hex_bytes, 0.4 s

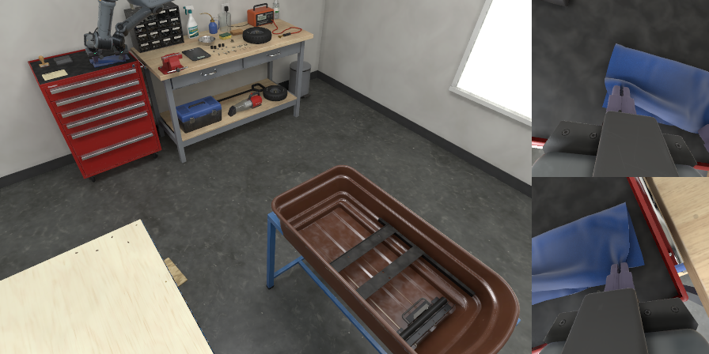R -1058 1064 2471, -22 83 52, 92 0 39, 4. L -1231 1049 2392, -32 85 41, 79 0 61, 3. Base. Camera 2049, 0 68 74, 100 0 0

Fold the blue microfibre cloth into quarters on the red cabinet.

96C8227CC8437FB7A5F808DB85D7DC8057F180FFFF800800800
